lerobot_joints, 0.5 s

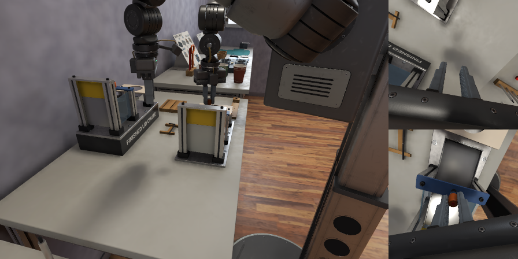R joints 101 7 -109 120 -69 1 64, 396 -64 987, 0 -1 -100, -68 -74 1, 17. L joints 123 23 -127 120 -56 15 -141, 459 190 1067, 0 0 -100, -60 80 0, 26. Torso joints 805. Base. Camera 14 666 1301, 46 -75 -47, -85 -53 1
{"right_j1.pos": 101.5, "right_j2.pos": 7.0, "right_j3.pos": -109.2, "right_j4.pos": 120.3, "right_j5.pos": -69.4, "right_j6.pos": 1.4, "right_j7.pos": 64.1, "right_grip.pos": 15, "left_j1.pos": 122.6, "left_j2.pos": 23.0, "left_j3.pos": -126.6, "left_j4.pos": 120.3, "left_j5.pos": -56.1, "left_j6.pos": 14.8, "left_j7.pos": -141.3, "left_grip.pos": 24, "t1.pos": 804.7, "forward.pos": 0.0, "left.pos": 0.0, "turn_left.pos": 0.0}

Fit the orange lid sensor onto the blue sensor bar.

{"right_j1.pos": 101.1, "right_j2.pos": 7.2, "right_j3.pos": -109.3, "right_j4.pos": 120.4, "right_j5.pos": -69.2, "right_j6.pos": 0.6, "right_j7.pos": 64.0, "right_grip.pos": 0, "left_j1.pos": 122.6, "left_j2.pos": 23.0, "left_j3.pos": -126.6, "left_j4.pos": 120.3, "left_j5.pos": -56.1, "left_j6.pos": 14.8, "left_j7.pos": -141.3, "left_grip.pos": 24, "t1.pos": 804.8, "forward.pos": 0.0, "left.pos": 0.0, "turn_left.pos": 0.0}
